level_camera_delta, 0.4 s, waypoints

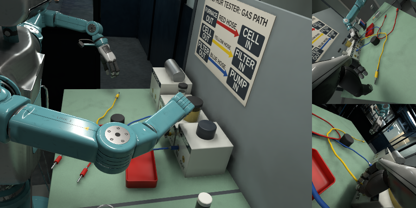R 104 597 799, 14 99 10, -29 -5 96, 7, tips 19 34 124, 23 55 126, 5 56 125. L -162 547 1165, 15 99 8, -70 5 72, 29, tips 15 -25 124, 21 -68 126, 4 -69 125. Base. Camera 656, 6 51 86, 99 -11 0

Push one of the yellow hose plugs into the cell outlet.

R513501502500501499493t499517494i498488495m500495498 L502501501500500500501t500500500i500500500m500499500 B500500500
